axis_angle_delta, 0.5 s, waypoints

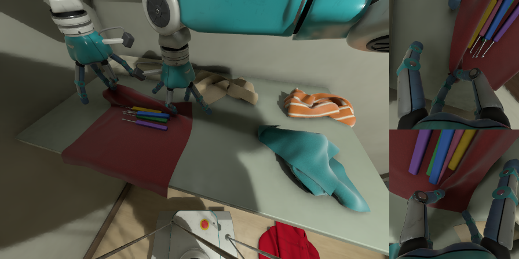R 452 42 795, 0 0 -100, 88 -48 0, 50, tips 0 -32 123, 96 0 109, 0 32 123, -93 0 112. L 474 236 841, 0 0 -100, -55 -84 0, 0, tips 0 7 121, 75 0 122, 0 -4 119, -76 0 122. Base. Head 0 52. Camera 152 0 1054, 61 0 -79, 0 -100 0

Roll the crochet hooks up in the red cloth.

right position: 0.0 0.0 -1.5; gripper: 5.0; thumb: 0.0 0.0 0.0; index: -0.1 0.0 0.0; middle: 0.0 0.0 0.0; ring: -0.3 0.0 -0.3
left position: 0.0 0.0 0.0; thumb: 0.0 -2.1 -1.7; index: 0.0 0.0 0.0; middle: 0.0 2.8 -2.8; ring: 0.0 0.0 0.0
head: -0.1 0.0
